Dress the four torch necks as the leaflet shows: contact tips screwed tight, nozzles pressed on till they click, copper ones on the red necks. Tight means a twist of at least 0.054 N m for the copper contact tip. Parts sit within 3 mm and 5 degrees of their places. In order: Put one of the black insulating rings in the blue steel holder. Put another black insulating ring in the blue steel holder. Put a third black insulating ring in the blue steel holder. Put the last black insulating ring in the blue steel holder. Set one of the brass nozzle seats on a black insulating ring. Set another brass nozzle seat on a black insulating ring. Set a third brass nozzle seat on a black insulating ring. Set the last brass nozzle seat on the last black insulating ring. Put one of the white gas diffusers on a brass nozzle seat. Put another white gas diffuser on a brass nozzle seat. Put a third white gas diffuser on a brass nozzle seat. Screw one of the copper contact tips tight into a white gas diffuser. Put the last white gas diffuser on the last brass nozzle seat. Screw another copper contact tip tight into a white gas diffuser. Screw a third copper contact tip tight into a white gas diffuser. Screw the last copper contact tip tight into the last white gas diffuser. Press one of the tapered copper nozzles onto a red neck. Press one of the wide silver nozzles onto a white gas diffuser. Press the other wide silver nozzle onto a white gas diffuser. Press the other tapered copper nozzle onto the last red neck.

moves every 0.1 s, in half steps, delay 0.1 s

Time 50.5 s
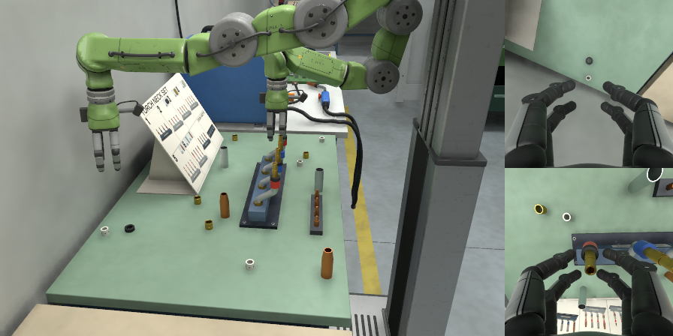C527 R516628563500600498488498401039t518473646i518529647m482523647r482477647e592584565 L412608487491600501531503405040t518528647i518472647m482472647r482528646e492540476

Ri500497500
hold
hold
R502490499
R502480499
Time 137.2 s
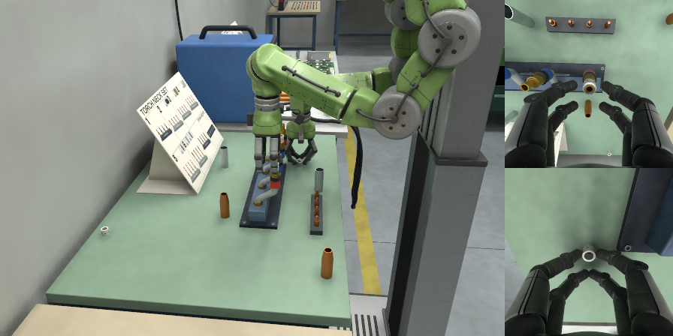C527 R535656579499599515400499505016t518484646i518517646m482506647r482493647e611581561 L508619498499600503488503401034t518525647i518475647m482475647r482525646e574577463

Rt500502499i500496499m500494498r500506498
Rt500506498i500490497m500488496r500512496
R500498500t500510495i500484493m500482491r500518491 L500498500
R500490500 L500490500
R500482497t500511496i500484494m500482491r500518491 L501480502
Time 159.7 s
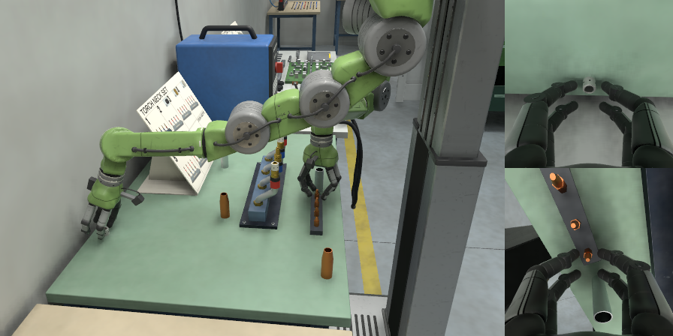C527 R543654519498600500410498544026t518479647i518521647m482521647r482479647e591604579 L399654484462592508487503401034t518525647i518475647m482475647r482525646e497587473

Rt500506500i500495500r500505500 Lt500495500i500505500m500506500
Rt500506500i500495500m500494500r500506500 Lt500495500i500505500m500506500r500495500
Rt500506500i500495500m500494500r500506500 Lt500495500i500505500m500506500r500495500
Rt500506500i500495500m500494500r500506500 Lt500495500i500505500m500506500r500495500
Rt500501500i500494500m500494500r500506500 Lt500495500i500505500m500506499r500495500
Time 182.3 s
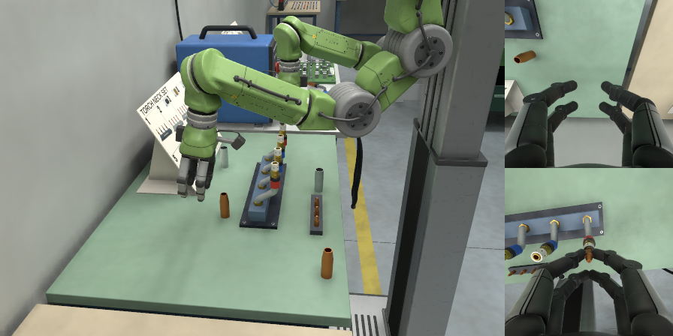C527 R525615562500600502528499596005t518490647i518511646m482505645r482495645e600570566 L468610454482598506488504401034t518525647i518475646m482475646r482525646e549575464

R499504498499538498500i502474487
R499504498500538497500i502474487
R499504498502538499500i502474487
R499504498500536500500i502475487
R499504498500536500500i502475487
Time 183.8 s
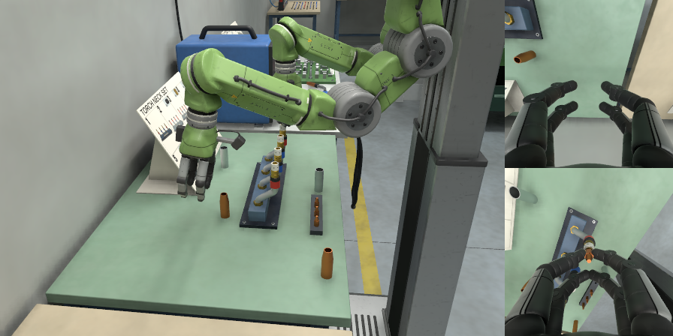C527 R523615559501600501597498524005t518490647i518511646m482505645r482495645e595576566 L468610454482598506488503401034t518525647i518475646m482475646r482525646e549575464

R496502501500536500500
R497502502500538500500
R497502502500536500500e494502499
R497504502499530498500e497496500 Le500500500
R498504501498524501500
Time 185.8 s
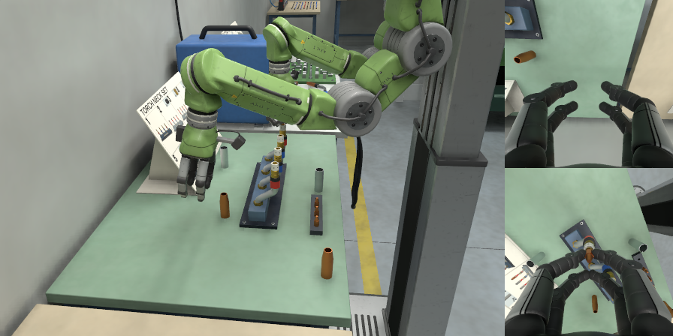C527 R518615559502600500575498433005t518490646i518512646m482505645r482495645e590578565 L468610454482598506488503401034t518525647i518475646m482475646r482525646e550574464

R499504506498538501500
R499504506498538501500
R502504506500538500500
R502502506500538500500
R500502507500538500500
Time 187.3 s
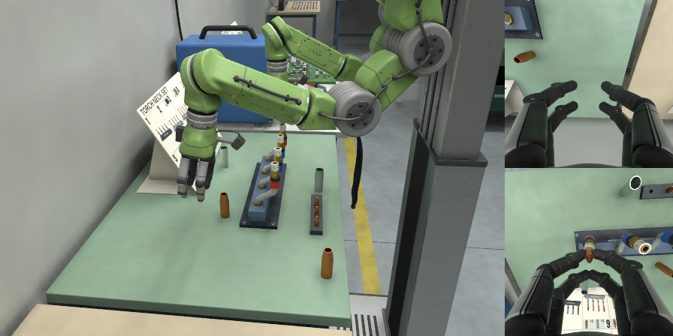C527 R516615563500600499478499402005t518490646i518512646m482505645r482495645e588581564 L468610454482598506488504401034t518525647i518475646m482475646r482525646e550574464

R505502507500538500500
R505502507500538500500
R505502507500538500500
R506502505501538502500
R506502505501538502500
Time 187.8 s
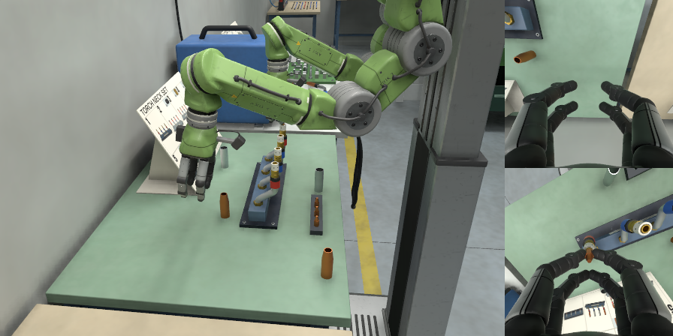C527 R517615565500600498445498416005t518490646i518512646m482505645r482495645e589582564 L468610454482598506488503401034t518525647i518475646m482475646r482525646e550574464

R506502505500538500500
R505502504500538500500
R505502504500538500500
R508502504500538500500
R508502504500538500500
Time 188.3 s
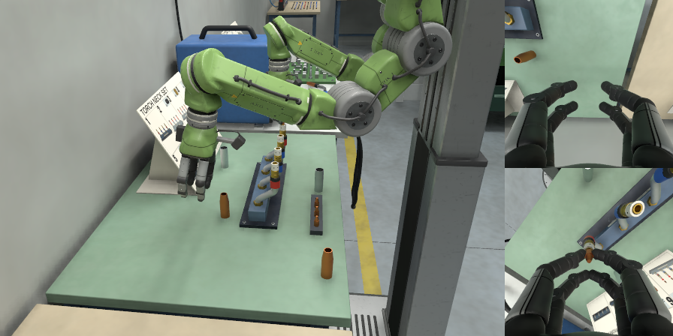C527 R518615566499600498420498440005t518490646i518512646m482505645r482495645e590582564 L468610454482598506488503401034t518525647i518475646m482475646r482525646e550574464

R508502504501538502500
R508502504501538502500
R508502504500538500500
R508502504500538500500
R507502503500538500500
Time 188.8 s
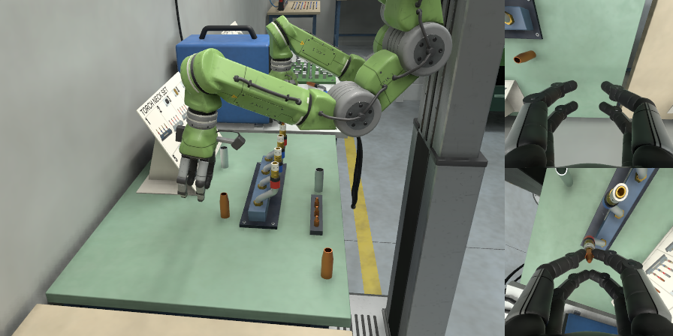C527 R519615567498600499404498472005t518490646i518512646m482505645r482495645e592582564 L468610454482598506488504401034t518525647i518475646m482475646r482525646e550574464

R507500503502538499500
R507500503502538499500
R507500503500538500500
R507500503500538500500
R508502501501538502500
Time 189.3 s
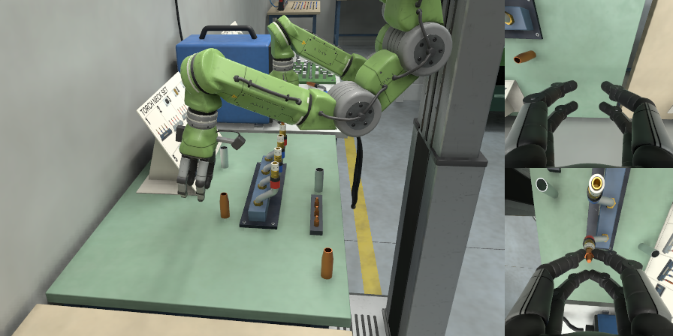C527 R520615567499600499400499507005t518490647i518512646m482505645r482495645e593581564 L468610454482598506488504401034t518525647i518475646m482475646r482525646e550574464

R507502500501540502500
R507502500500538500500
R509502499500538500500
R508502497500538500500
R506502498500534500500
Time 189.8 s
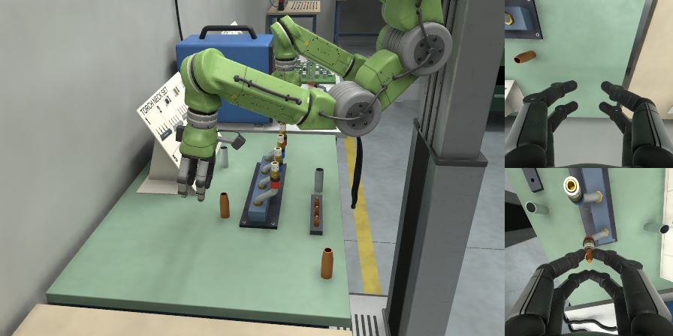C527 R522615567498600500409498541005t518490647i518512646m482505645r482495645e595582564 L468610454482598506488503401034t518525647i518475646m482475646r482525646e550574464

R506502498500530500500
R504502499502522499500
R506502501502516499500
R504502502
hold
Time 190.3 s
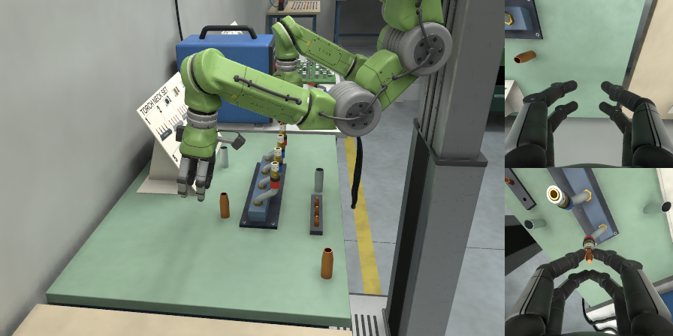C527 R523615567498600501420498560005t518490647i518512646m482505645r482495645e595582564 L468610454482598506488504401034t518525647i518475646m482475646r482525646e550574464

hold
R502500503t500513494i499480492m500484492r500516492 L503496500
Rt500505499i500493498m500494498r500506498
Rt500499500i500501500m500501500r500499500 L501498502
Rt500499500m500501500r500499500
Rt500499499i500502499m500502499r500498499
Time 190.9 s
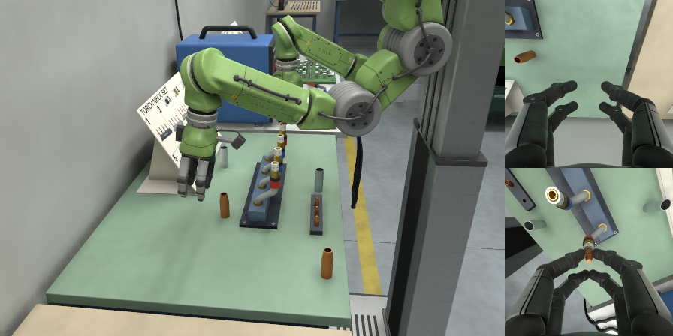C527 R523615567498600501420498560008t518488647i518513647m482507646r482493646e595582564 L468610454482598506488504401034t518525647i518475646m482475646r482525646e549574464

Rt500498499i500502499m500502499r500498499
Rt500495499i500506500m500507500r500493500
Rt500490499i500509500m500512501r500488501
Rt500493500i500506500m500511501
Ri500503500m500508501r500492501
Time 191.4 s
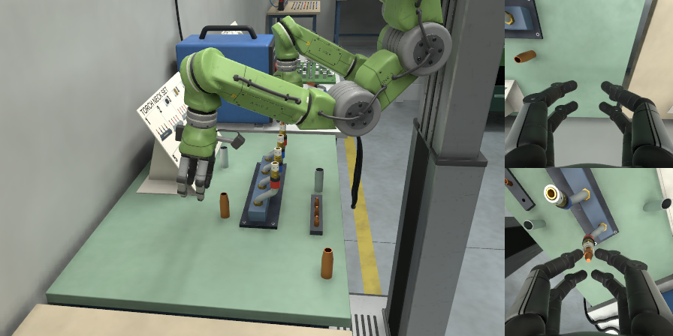C527 R523615567498600501420498560023t518481646i518520646m482515646r482485646e595582564 L468610454482598506488503401034t518525647i518475646m482475646r482525646e549574464

hold
R503498500500490500500
R501498502500478500500e504486499
R500498503500466500500e504480499
R497498502498454501500e502478499
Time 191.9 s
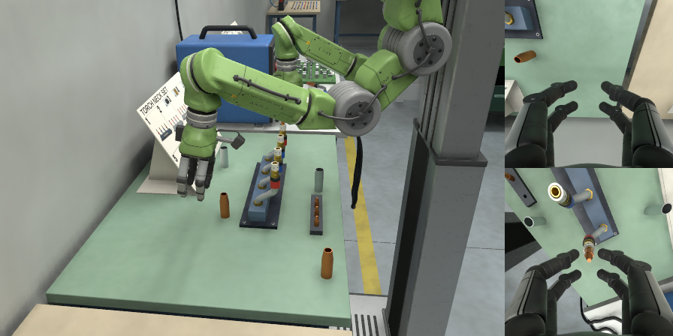C527 R523615567499600501414498551026t518479646i518521646m482520647r482480646e596579564 L468610454482598506488503401034t518525647i518475646m482475646r482525646e550574464

R495498503498442501500e499478498
R492498503500436500500
R491498501500432500500
R493498500501432502500
R493498500501434502500
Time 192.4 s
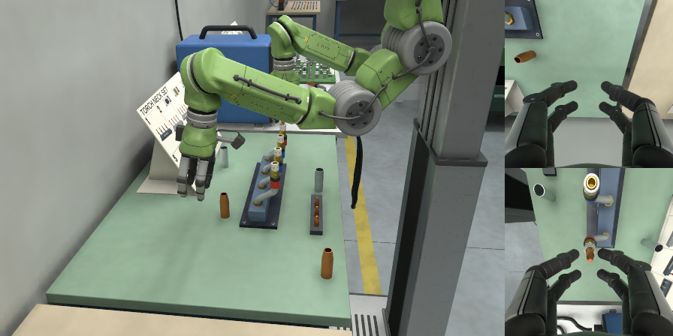C527 R520615567499600499400499495026t518479646i518521646m482521647r482480646e595575564 L468610454482598506488503401034t518525647i518475646m482475646r482525646e550574464

R492500499500432500500
R492500496500432500500
R491498494500432500500
R492498496498432501500
R494498495498432501500
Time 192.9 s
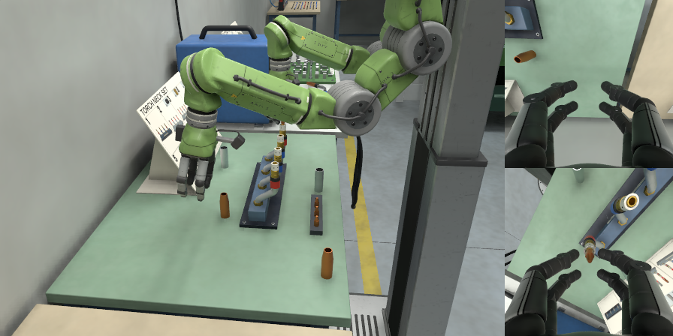C527 R517615566499600499423499436026t518479646i518521646m482521647r482480646e592573564 L468610454482598506488503401034t518525647i518475646m482475646r482525646e550574464

R495498496500434500500
R495498493500432500500e498482501
R497498492501432502500
R499500491501432502500
R499500491500434500500
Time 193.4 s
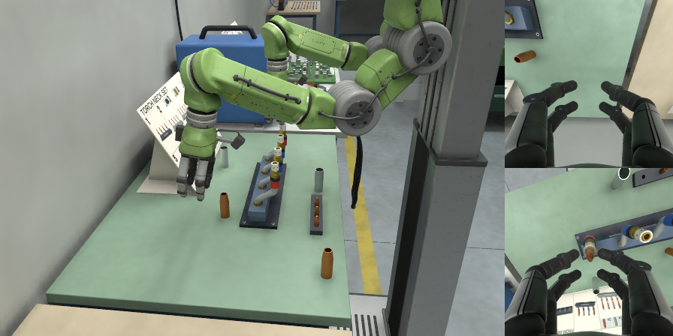C527 R516615563500600499477499403026t518479646i518521646m482521647r482480646e592569565 L468610454482598506488503401034t518525647i518475646m482475646r482525646e550574464

R500500490500434500500
R503498491498432501500
R504500492500432500500
R506500491500432500500
R508502490500432500500
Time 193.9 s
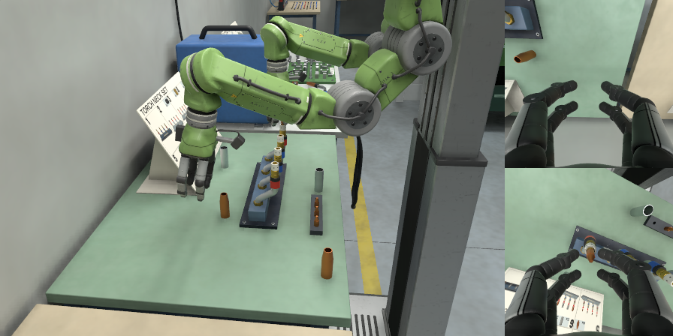C527 R517615561501600499540499408026t518479646i518521646m482521647r482480646e592567565 L468610454482598506488503401034t518525647i518475646m482475646r482525646e550574464

R508500490498432501500
R508500490500434500500
R509498492500434500500e506502501
R510498493500432500500e507508503
R511498495500432500500e508506501
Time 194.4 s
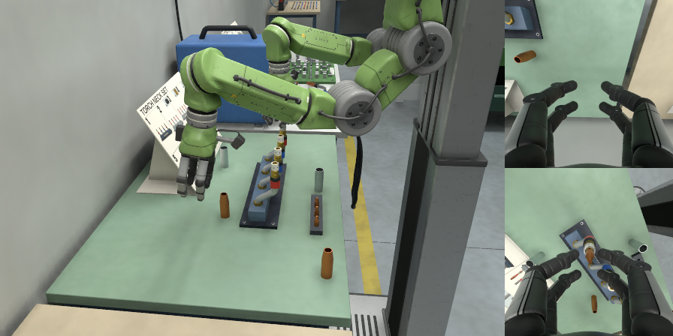C527 R519615559502600500587498450026t518479646i518521646m482521647r482480646e594566566 L468610454482598506488503401034t518525647i518475646m482475646r482525646e549575464

R512500496500432500500e511500502
R513500498500432500500e511504502 Le500498500
R513498501500432500500e510506500 Le500496500
R514498502500432500500e510508500 Le500496500
R514500502500432500500e513502501
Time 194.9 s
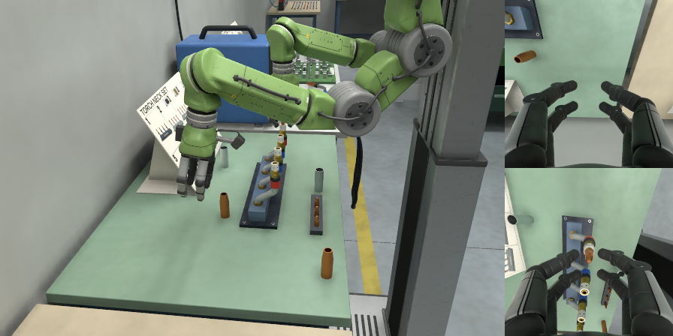C527 R522615559502600501599498513026t518479646i518521646m482521647r482480646e597567566 L468610454482598506488503401034t518525647i518475646m482475646r482525646e549574464

R513500501500432500500e510502500 Le500496500
R513500501500432500500e510500500
R512500504500432500500e509504499 Le500498500
R511500505500432500500e508506497 Le500496500
R509498506500434500500e506504498
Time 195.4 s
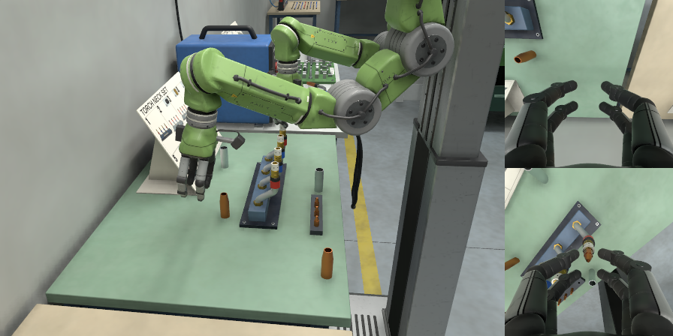C527 R525615560501600502571498570026t518479646i518521646m482521647r482480646e600568566 L468610454482598506488504401034t518525647i518475646m482475646r482525646e550573464

R508498509500432500500
R507500510500432500500
R507500510500432500500
R505500511500432500500
R502500510500434500500
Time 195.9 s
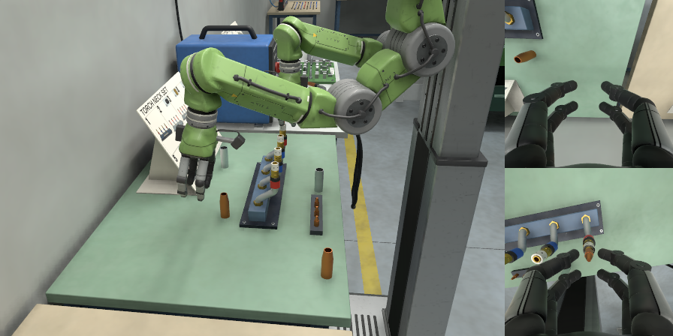C527 R526615563500600502515498599026t518479646i518521646m482521647r482480646e602565565 L468610454482598506488503401034t518525647i518475646m482475646r482525646e550573464

R502498510500440500500
R503498508500448500500
R502500506500460500500
R501500504500472500500
R501500502500486500500
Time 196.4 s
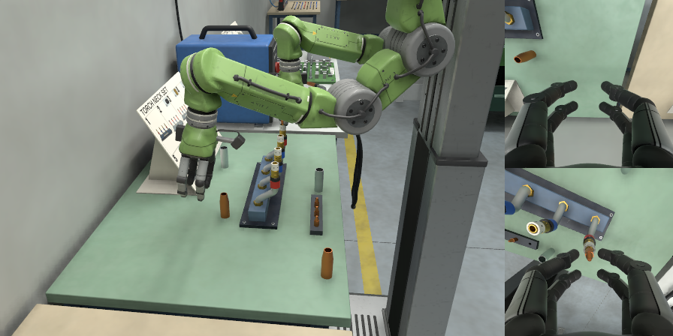C527 R525615565499600501467498594026t518479646i518521646m482521647r482480646e602563565 L468610454482598506488503401034t518525647i518475646m482475646r482525646e550573464

hold
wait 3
R500500500 L503500500
hold
Re497512500 Le500498500
Rt500502500i500498500m500497500r500502500
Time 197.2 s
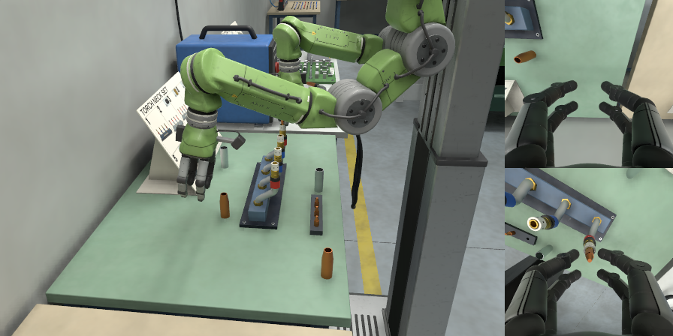C527 R525615565499600501464498593026t518479646i518521646m482521647r482480646e602564565 L468610454482598506488503401034t518525647i518475646m482475646r482525646e550573464

Rt500504500i500496500m500495500r500505500
Rt500504500
Rt500504500i500496500m500495500r500505500
Rt500504500i500496500m500495500r500505500
Rt500504500i500496500m500495500r500505500
